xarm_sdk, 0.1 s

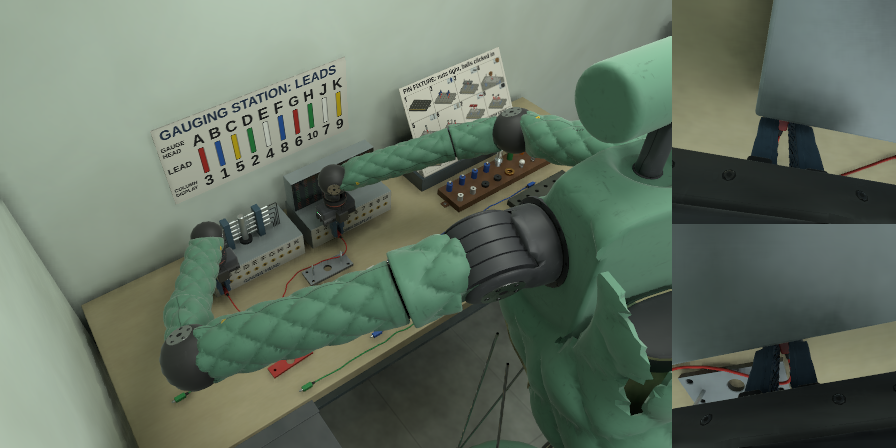R 725 343 51, -1 0 -100, 28 -96 0, 11. L 622 711 51, 0 0 -100, 27 -96 0, 11. Base. Camera -452 634 1332, 68 -17 -72, -29 -96 -5
right.set_servo_cartesian([724.7, 343.1, 51.1, -179.8, 0.3, 16.0])
right.set_gripper_position(84)
left.set_servo_cartesian([622.3, 711.0, 51.1, 179.8, 0.3, 15.7])
left.set_gripper_position(84)
base.move(0.0, 0.0, 0.0)

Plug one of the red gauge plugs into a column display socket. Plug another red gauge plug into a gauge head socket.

right.set_servo_cartesian([731.2, 343.7, 48.8, -180.0, -0.2, 15.5])
right.set_gripper_position(3)
left.set_servo_cartesian([628.9, 713.3, 52.5, 179.9, 0.0, 15.8])
left.set_gripper_position(0)
base.move(-0.1, -0.1, 0.0)
